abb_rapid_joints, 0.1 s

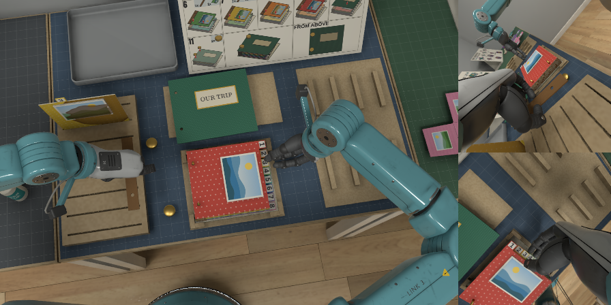R joints 68 71 -57 114 91 -86 129, 455 -277 60, -1 78 -63, 1 -63 -78, 15, tips 15 32 124, 21 62 125, 5 61 125. L joints 112 34 -104 114 94 -41 -13, 457 21 90, 14 0 -99, -2 100 0, 9, tips 18 -30 107, 18 -62 108, 7 -45 64. Torso joints 207. Base. Camera 199 -143 979, 29 -4 -95, -14 -99 0
T_ROB_R: MoveAbsJ [68.4,70.6,-56.7,113.6,91.4,-86.0,128.6], vmax, fine, tool0;
T_ROB_R: g_MoveTo 14.8;
T_ROB_R: Set_thumb [14.9,31.8,124.3];
T_ROB_R: Set_index [20.9,61.7,125.2];
T_ROB_R: Set_middle [4.6,61.4,125.1];
T_ROB_L: MoveAbsJ [111.9,34.3,-103.8,114.1,93.7,-41.3,-13.3], vmax, fine, tool0;
T_ROB_L: g_MoveTo 8.6;
T_ROB_L: Set_thumb [17.5,-29.9,107.0];
T_ROB_L: Set_index [17.9,-62.3,108.1];
T_ROB_L: Set_middle [6.5,-44.7,64.3];
Set_torso [206.9];
Set_base [0.0,0.0,0.0];

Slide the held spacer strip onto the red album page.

T_ROB_R: MoveAbsJ [68.6,70.3,-56.5,112.0,91.5,-86.5,127.3], vmax, fine, tool0;
T_ROB_R: g_MoveTo 14.3;
T_ROB_R: Set_thumb [15.0,31.2,124.3];
T_ROB_R: Set_middle [4.6,61.0,125.1];
T_ROB_L: MoveAbsJ [111.8,33.2,-103.8,113.7,93.1,-41.2,-12.2], vmax, fine, tool0;
T_ROB_L: g_MoveTo 0.0;
T_ROB_L: Set_thumb [17.5,-32.9,105.0];
T_ROB_L: Set_index [18.2,-57.4,105.8];
T_ROB_L: Set_middle [6.5,-44.7,64.2];
